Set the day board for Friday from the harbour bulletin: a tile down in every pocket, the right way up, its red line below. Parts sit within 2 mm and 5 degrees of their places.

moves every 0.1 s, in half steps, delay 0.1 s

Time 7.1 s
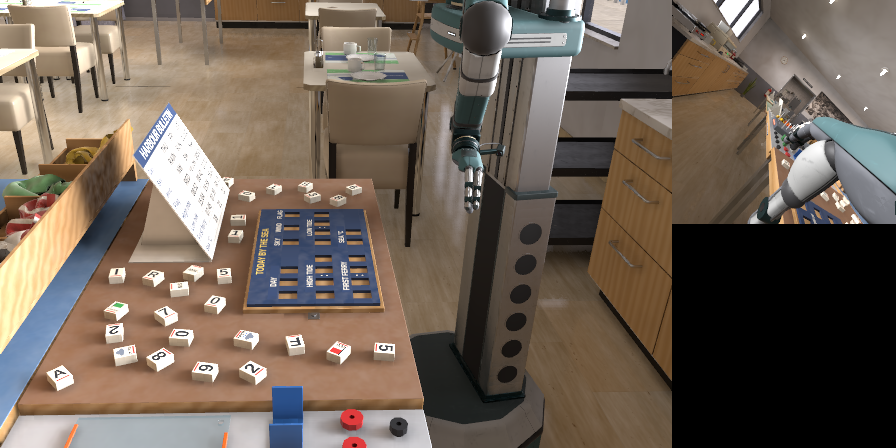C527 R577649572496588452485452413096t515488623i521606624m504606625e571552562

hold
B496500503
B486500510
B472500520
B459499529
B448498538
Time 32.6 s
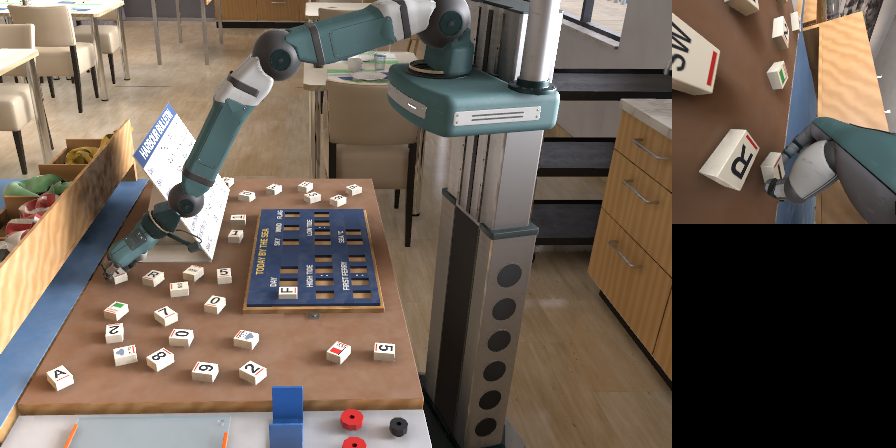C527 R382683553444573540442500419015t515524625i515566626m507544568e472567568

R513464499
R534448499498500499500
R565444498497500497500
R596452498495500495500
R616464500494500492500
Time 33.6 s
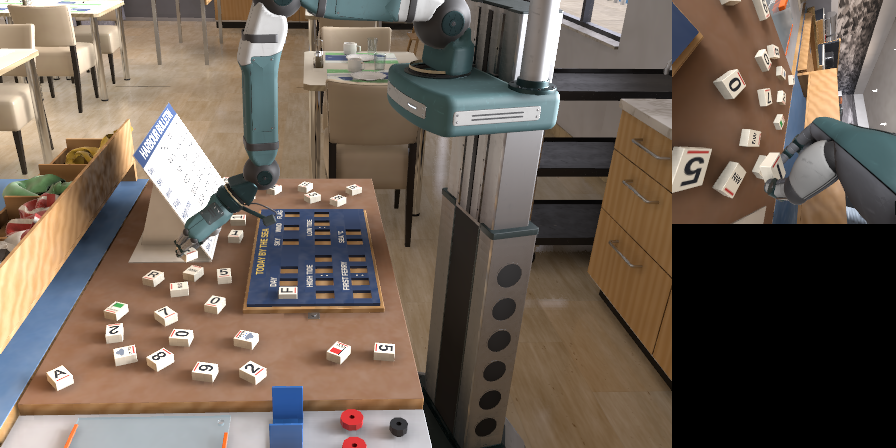C527 R426667552448578534445499417015t515524625i515566626m507544568e473537562

R634520505496496493500
R632528504496496493500
R612538503496496493500
R577546501498496493500
R540544499
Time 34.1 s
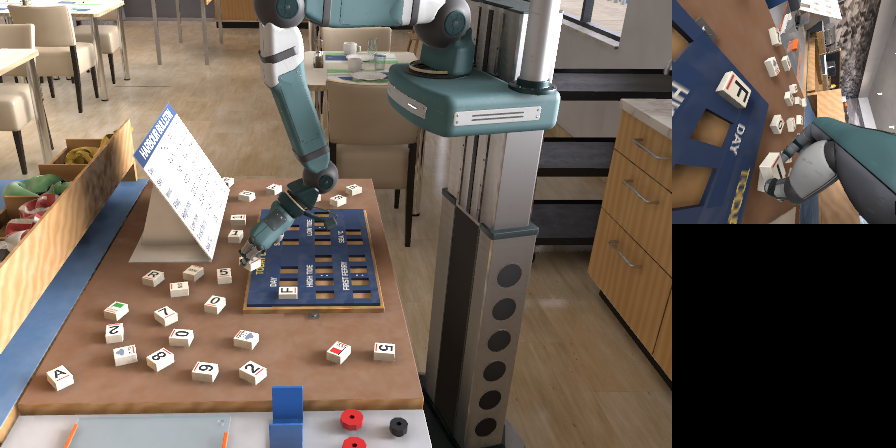C527 R458674552452582530447500415015t515524625i515566626m507544568e475541555

R515530498
R504516499
hold
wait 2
R500500500t501503499i500497499
Rt501500500i500500501
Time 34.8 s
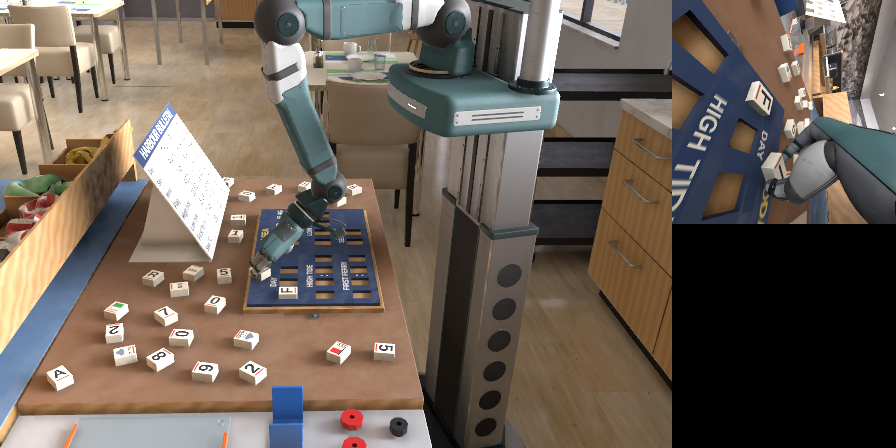C527 R461679552452583529448500414015t515524624i515566626m507544568e475549553

R500498500t500498500i500502500
R500494500t500496500i500504500
R501482498t500490500i500512499m500500502
R501468498496502499500t500489500i500513499m500499503
R499460502483518495500t500494500i500509499m500499503
R499458504466536488500i500503500m500500504
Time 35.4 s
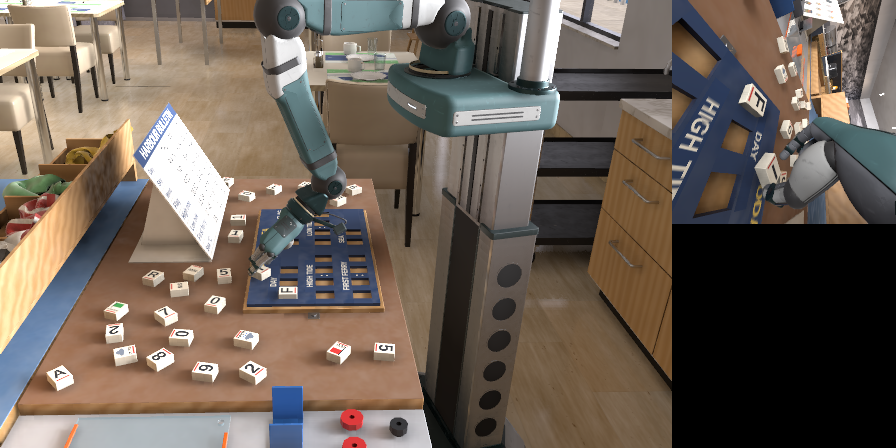C527 R461674551453584528447498416031t515514625i515579625m507543571e475543554

R498466506451550484500
R498478508444558484500
R499486510440560485500i500499500
R499490510440558485500
R502494509440558485500
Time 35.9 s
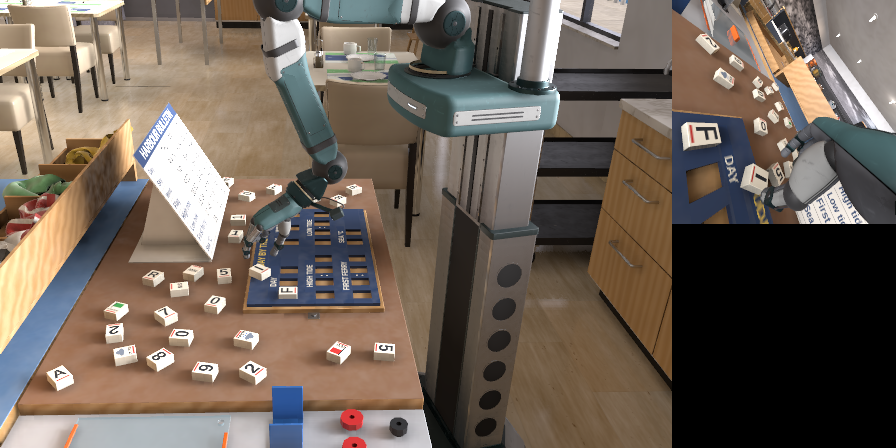C527 R462668552473596502413477456032t515514624i515580626m506543574e473539559

R503498511438558484500
R503502511437556486500
R505504512437556486500
R506508510435554488500
R506514510437552488500
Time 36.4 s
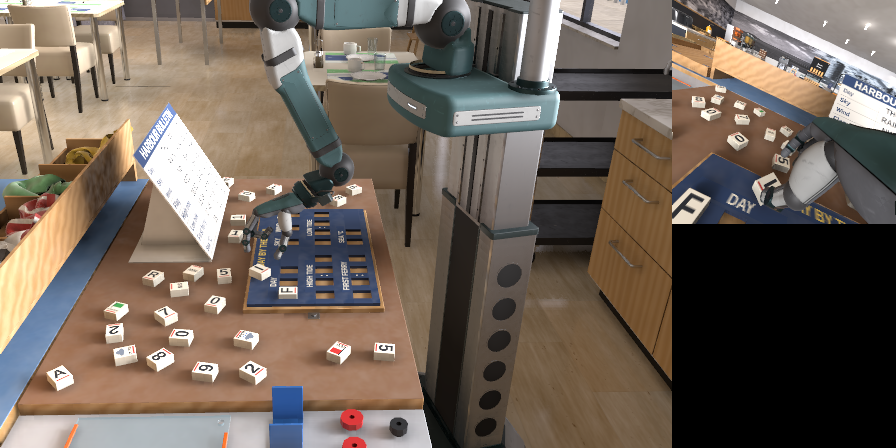C527 R463668553476589460403482518032t515514624i515579626m506543574e471547563

R504520507446542491500
R502524507460530493500
R503516505480516496500
hold
hold
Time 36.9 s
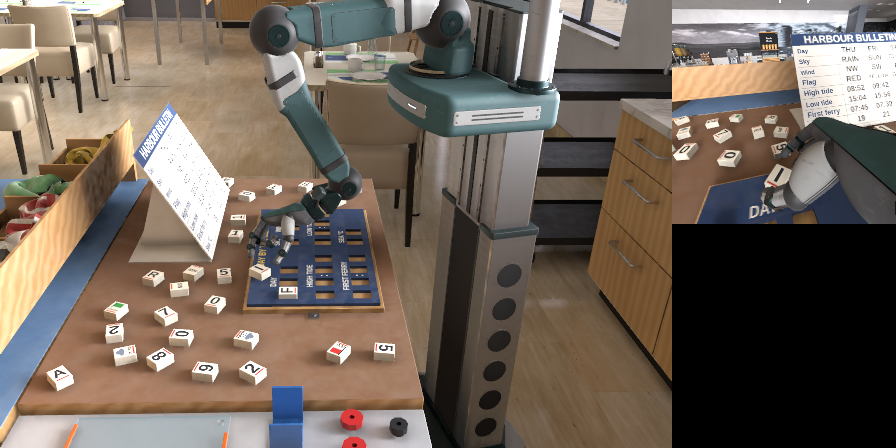C527 R464671553467572439412500548032t515514624i515579626m506543574e471556565

R500500500500500500500
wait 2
R486510498
R476518497
R480522498
R492520500
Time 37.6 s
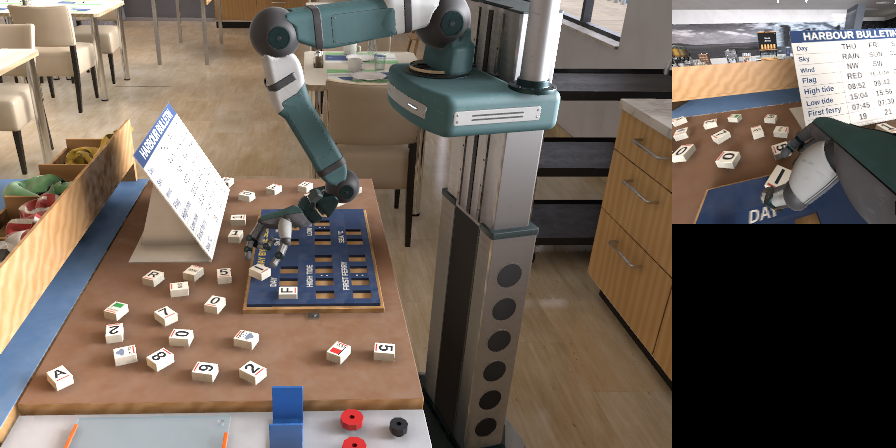C527 R460674553467572439412500548032t515514624i515579626m506543574e471557565

R499522502
R501522502500500500500
R501516502
R500506500
hold
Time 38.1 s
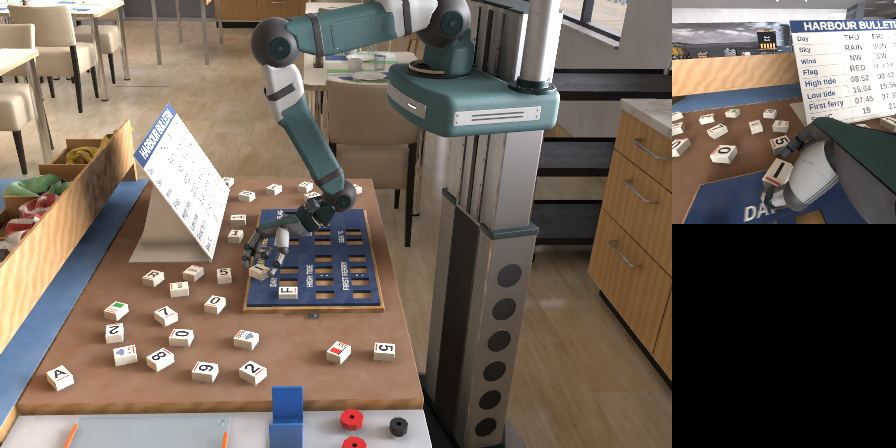C527 R460679553467572439412500548032t515514624i515579626m506543574e471562565

hold
Rt500506500i500494500
Rt500512500i500488500
Rt500512500i500487500
Rt500501500i500498500
Rt501502499i501496499m500500498
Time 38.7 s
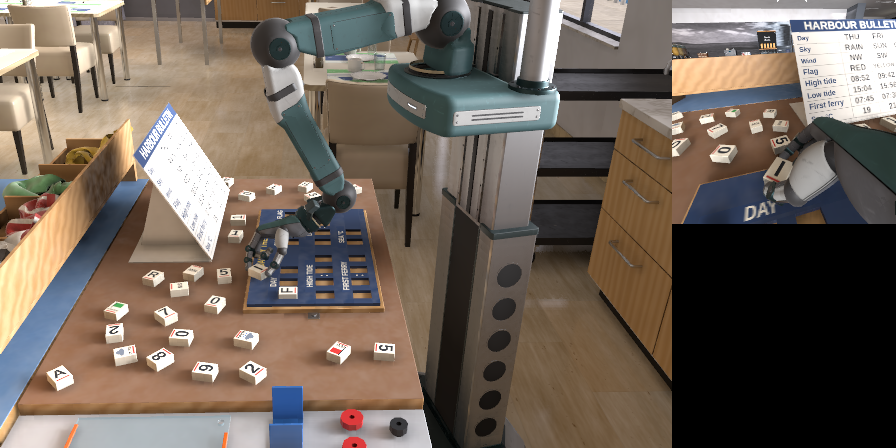C527 R460679553467572439412500548021t515521625i515571626m507543574e471561565

Rt501503499m500500497
R500500500502498499500t501507499i501493499m500500497
R499498498517488492500i500494499m500500497
R495496496533476485500m500500497
R493496494545466482500t500506499m500500497
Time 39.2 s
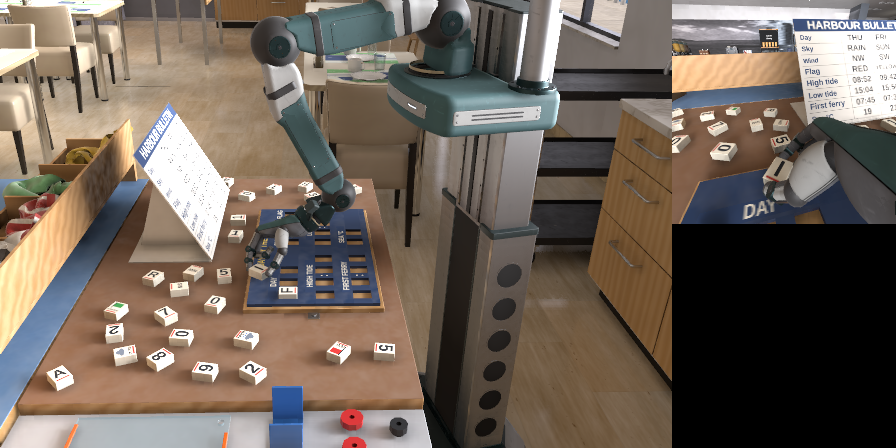C527 R460679553473578444410499543021t515521624i515571626m507544570e471556565

R493496494549456483500
R494496492549450487500
R496496493548446493500
R496496493546444499500
R498498491543444502500
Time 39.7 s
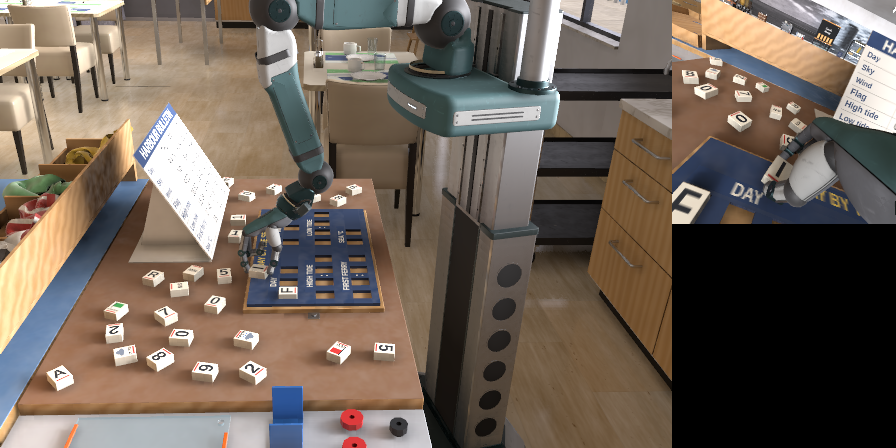C527 R460679553499597477400499502020t515521624i515571626m507544568e472541562

R498500491536448504500
R500498494529456506500
R499484496517474505500
R504472499
R520466510497506495500
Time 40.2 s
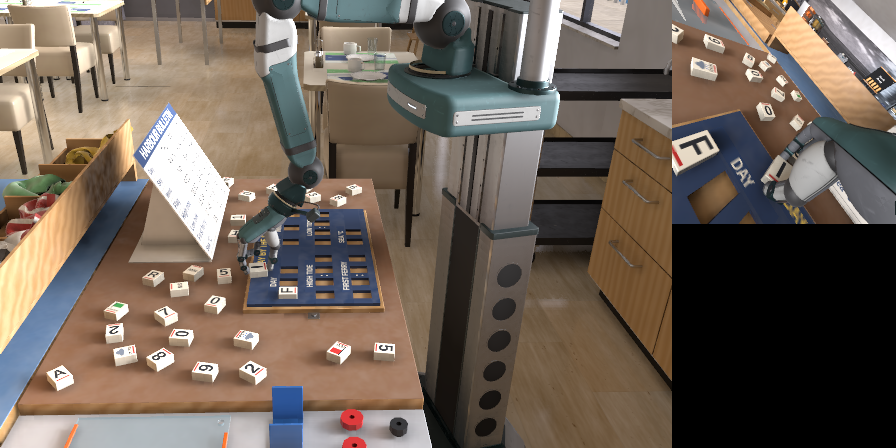C527 R459677552499600503406500466020t515521624i515571626m507544568e474536560

R538468519495514488500
R556484528492522483500
R567504536493526481500
R552522529494520484500
R531528517496512491500
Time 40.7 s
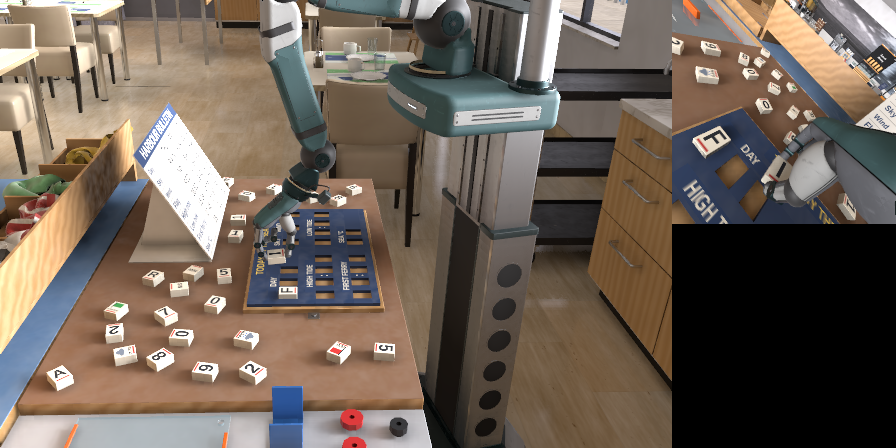C527 R473673558511599497402510481020t515521624i515571626m507544568e473533563

R513520506
R503506503501502498500
hold
R500500500500500500500
hold
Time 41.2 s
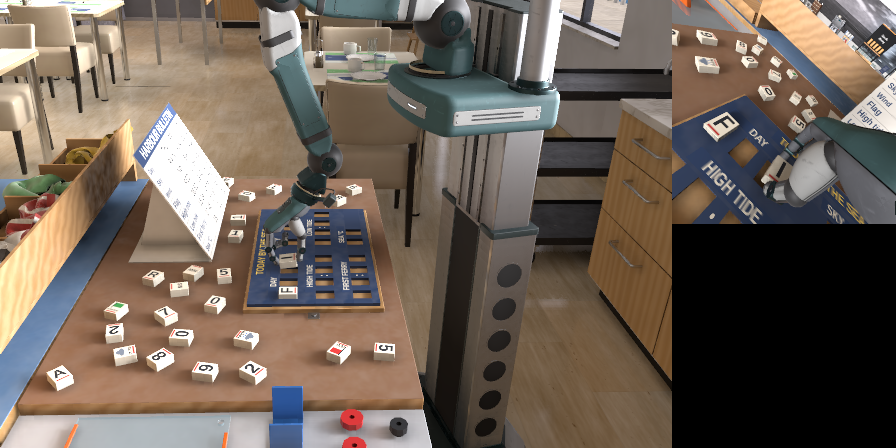C527 R475676559513599495402513485020t515521624i515571626m507544568e473536564

R500500500
hold
hold
R503506497498502501500t499506499i501493499
R505514495495504503500m500500499
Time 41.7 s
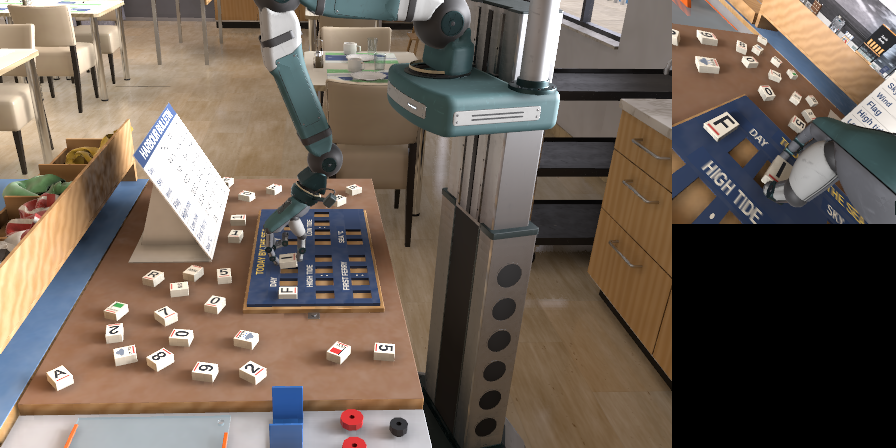C527 R475677559513599495402512485020t515521624i515571626m507544568e473536564

R505514497
R502512499
R497508497
R492506491498500501500
R496506493497500510500
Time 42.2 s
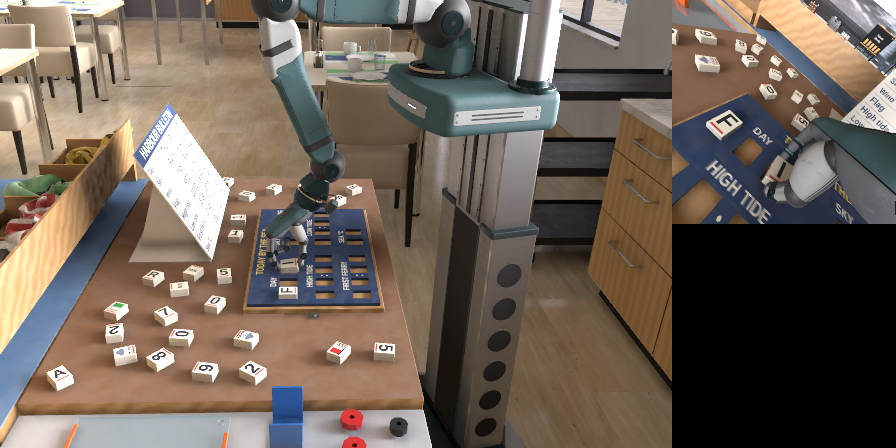C527 R475679558512599493401511486021t514521624i515570626m507544567e472540562

R504508499495500517500
R508508502495500517500
R508506502497500512500
R506506502498498506500
hold
